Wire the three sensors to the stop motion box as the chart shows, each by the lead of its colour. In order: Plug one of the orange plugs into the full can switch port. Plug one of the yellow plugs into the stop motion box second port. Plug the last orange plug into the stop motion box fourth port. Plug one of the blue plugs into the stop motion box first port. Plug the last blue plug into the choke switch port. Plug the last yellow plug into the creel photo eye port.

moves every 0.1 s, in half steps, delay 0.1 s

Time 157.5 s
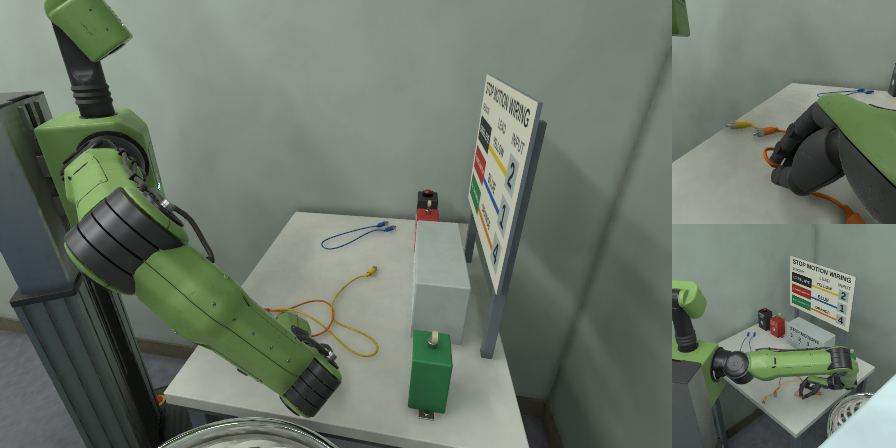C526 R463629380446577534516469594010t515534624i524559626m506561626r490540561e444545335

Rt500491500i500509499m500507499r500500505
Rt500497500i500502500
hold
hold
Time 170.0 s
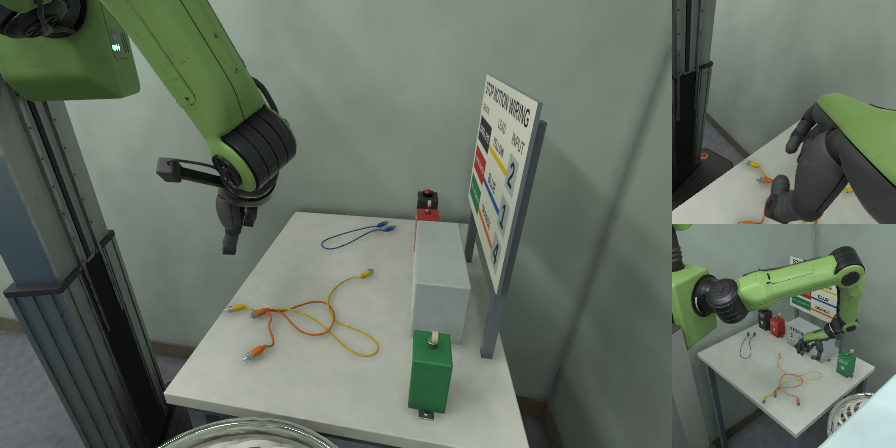C526 R457568374478597504474490596015t517525606i517567607m506543574r490540566e446459341

R502512526495472486500t500503500i500498500m500500499r500500499
R502512522495474486500t500500501i499503501m500500501r500500501
R500510520495476488500
R498510518495478490500i500502500
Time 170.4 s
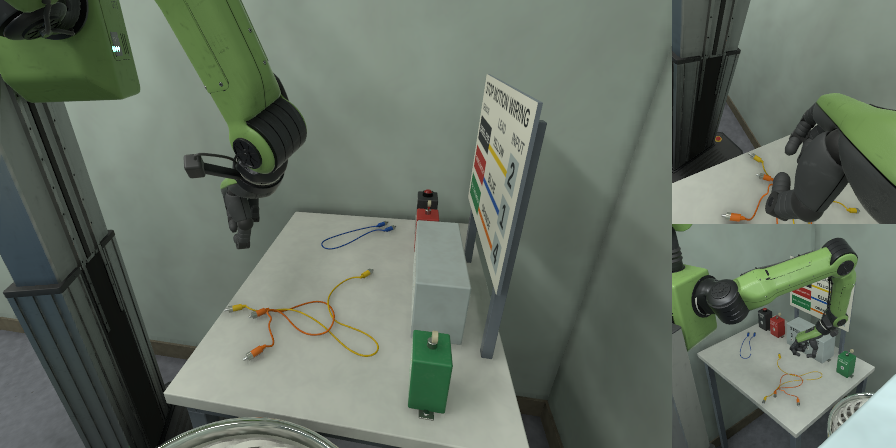C526 R459570379488599497455497589013t517527606i517566608m506543574r490540565e452457350

R498508518497480490500
R499506516497482492500
hold
hold
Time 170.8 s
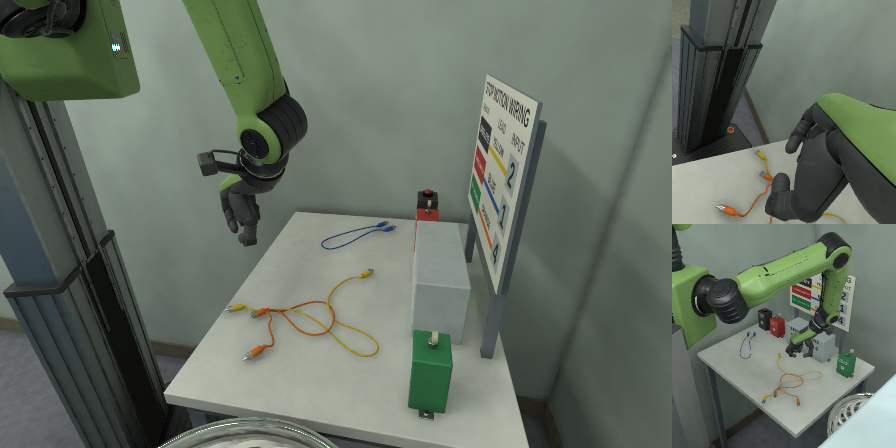C526 R459572382495600492442503582014t517526607i517568607m506543574r490540566e456455355

hold
hold
R500502500
R500510502e500510500
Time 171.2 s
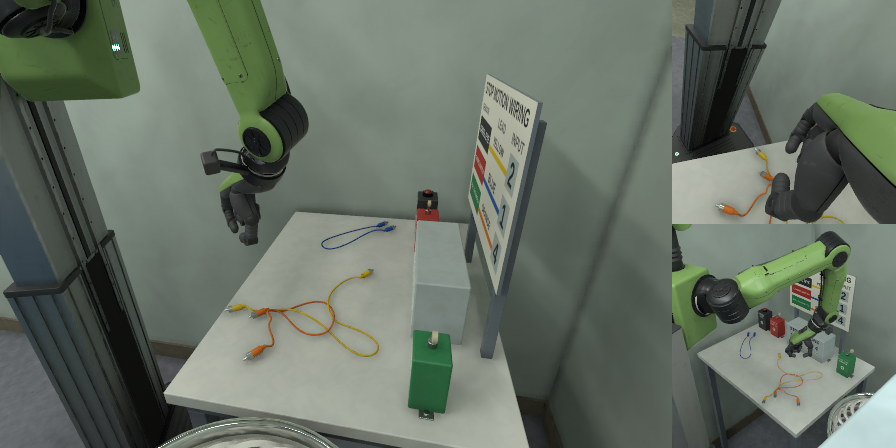C526 R459572382494600493443503582014t517526607i517568607m506543574r490540566e456455355

R500520502e500520500
R500528502e500528500
R500536500e500536500
R500548500e502544500
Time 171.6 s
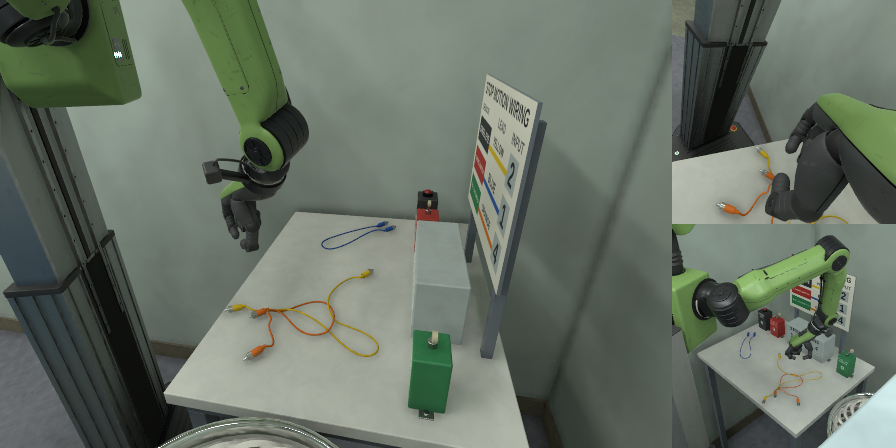C526 R459577382494600493443503582014t517526607i517568607m506543574r490540566e456461355

R500556500e502550502
R500556502e502550502
R502552504e502548502
R502550504502500500500e502546502
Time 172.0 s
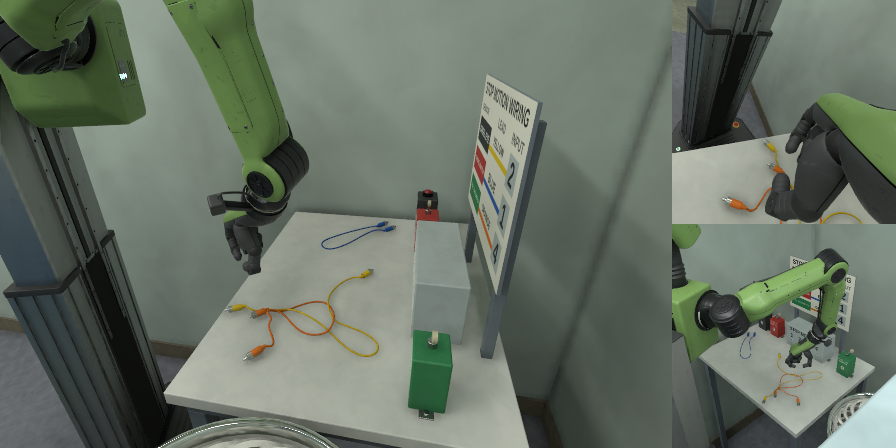C526 R458588382495600492442504582014t517526607i517568607m506543574r490540566e456472355

R502548504e500546500
R502548502e500546500
R502546502e500546500
R502546502e500546500
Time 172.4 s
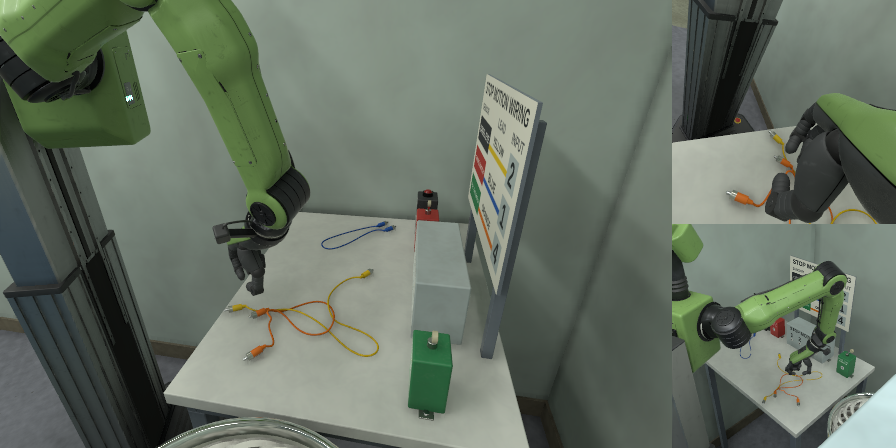C526 R458598382495600492442504581014t517526607i517568607m506543574r490540566e456482355

R502550504e502546502
R502550504e502546502
R500548504e500546502
R502548502e500546500
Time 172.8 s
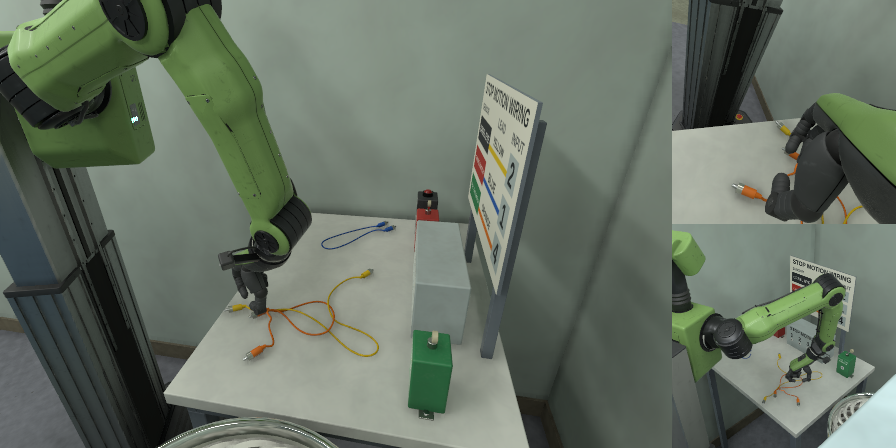C526 R458608382496600492442504581014t517526607i517568607m506543574r490540566e456492355

R502548502e500546500
R502550502e500546502
R500548504e500546502
R500548504e500546502
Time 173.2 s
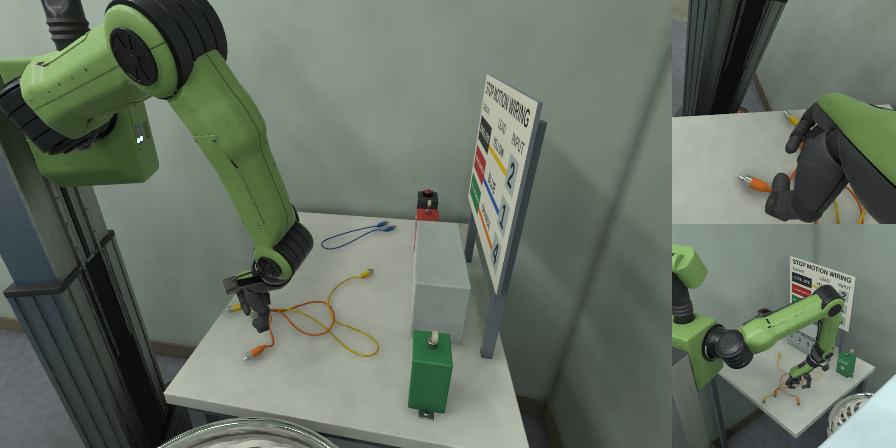C526 R458618382495600492442504581014t517526607i517568607m506543574r490540566e456502355

R502546504e500544500
R502546502e500544500
R502538502e498542498
R502530502e498534498
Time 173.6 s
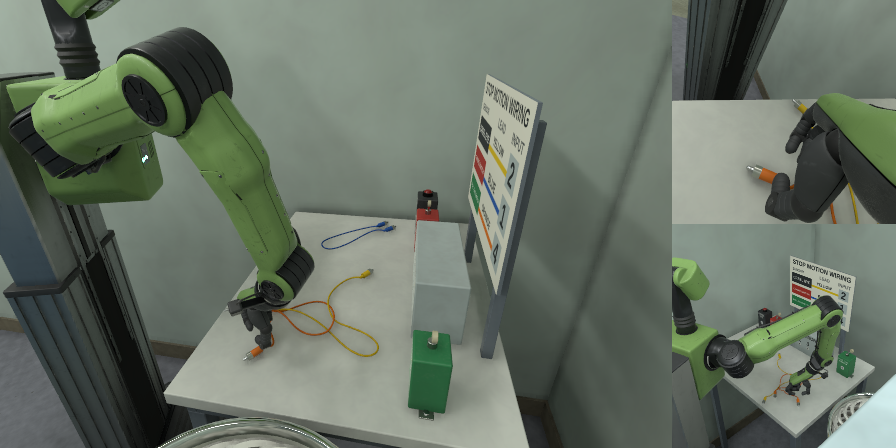C526 R458627382495600492442504582014t517526607i517568607m506543574r490540566e456511355

R500518502
hold
hold
hold
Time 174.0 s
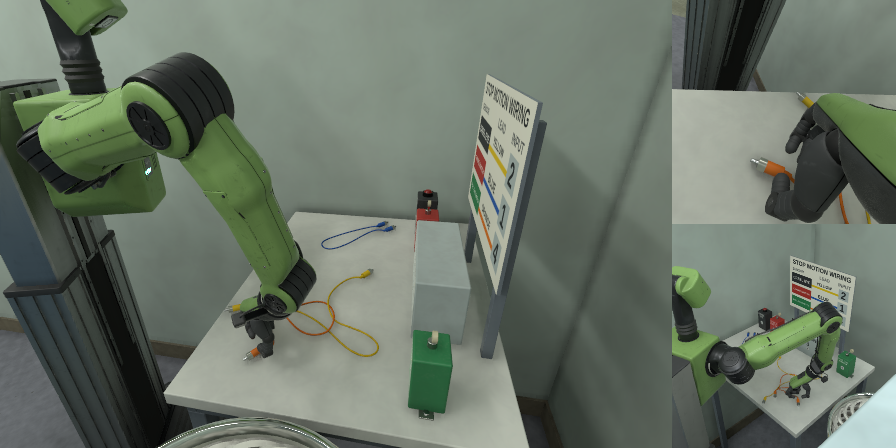C526 R459630382495600493442503582014t517526607i517568607m506543574r490540566e456514355

R500502498
hold
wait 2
R500502500
R500504500
